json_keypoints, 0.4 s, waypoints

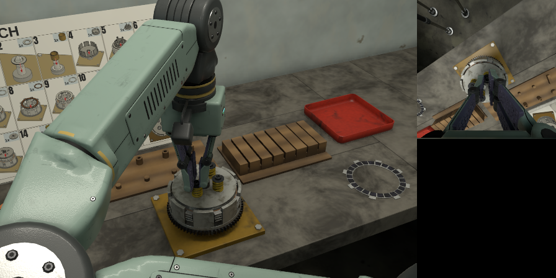R 620 49 116, 0 0 -100, 65 76 0, 9. Base. Camera 167 286 538, 71 -41 -57, -51 -86 -3
{"arm": {"points": [620.2, 48.9, 235.7, 610.9, 38.3, 115.7, 629.5, 60.0, 115.7]}, "base": [0.0, 0.0, 0.000]}

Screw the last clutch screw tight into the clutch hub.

{"arm": {"points": [620.6, 48.9, 241.2, 608.3, 32.0, 121.2, 632.0, 66.3, 121.2]}, "base": [-0.1, 0.0, 0.000]}
